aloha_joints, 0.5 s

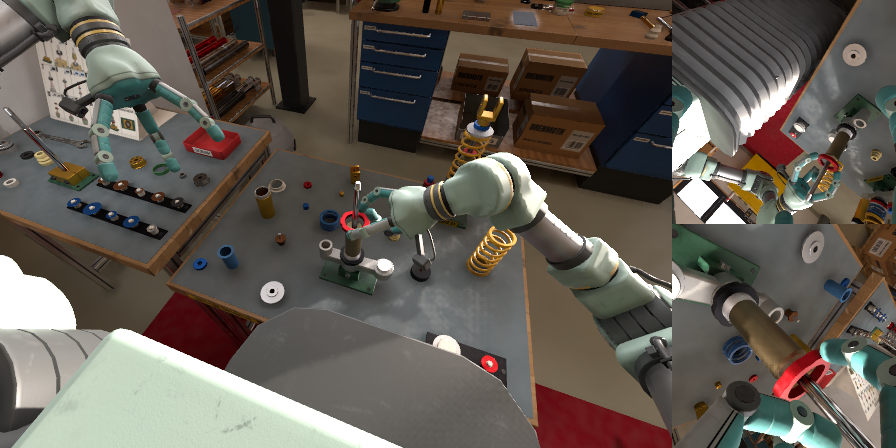R joints 59 22 -60 111 -127 83 143, 440 86 930, 0 71 -71, 0 71 71, 56, tips 0 29 103, 34 20 147, -34 20 147. L joints 108 75 -91 92 -100 148 30, 335 379 1105, -37 -56 -74, 40 62 -68, 142, tips 0 82 147, 71 -41 147, -71 -41 147. Torso joints 334. Base. Head 19 51. Camera 97 28 1366, 59 21 -78, 33 -94 0
[1.893, 1.314, -1.589, 1.608, -1.747, 2.584, 0.518, 1.00, 0.000, 0.082, 0.147, 0.071, -0.041, 0.147, -0.071, -0.041, 0.147, 1.032, 0.376, -1.053, 1.931, -2.220, 1.455, 2.493, 0.39, 0.000, 0.029, 0.103, 0.034, 0.020, 0.147, -0.034, 0.020, 0.147, 0.334, 0.000, 0.000, 0.000, 0.340, 0.889]

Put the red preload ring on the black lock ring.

[1.893, 1.314, -1.589, 1.608, -1.747, 2.584, 0.519, 1.00, 0.000, 0.082, 0.147, 0.071, -0.041, 0.147, -0.071, -0.041, 0.147, 1.037, 0.370, -1.079, 1.923, -2.248, 1.460, 2.492, 0.28, 0.000, 0.029, 0.102, 0.018, 0.018, 0.143, -0.019, 0.017, 0.144, 0.334, 0.000, 0.000, 0.000, 0.337, 0.889]
